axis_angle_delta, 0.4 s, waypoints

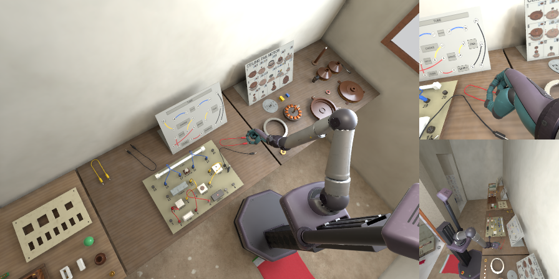R 517 180 96, 6 70 -72, 100 -10 -1, 0, tips 17 41 106, 19 51 108, 7 44 64, -10 43 57, -22 41 52. Base. Camera 106 670 1323, 35 -21 -91, -31 -95 9

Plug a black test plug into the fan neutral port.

position: -0.2 -0.1 0.5; rotation: -0.30 0.00 0.95 7.8; gripper: 0.1; thumb: 0.1 -0.9 0.1; index: -0.1 1.1 0.0; middle: 0.0 -0.1 0.7; ring: 0.0 -0.2 0.6; little: 0.1 -0.2 0.5
base: 0.0 0.0 0.0
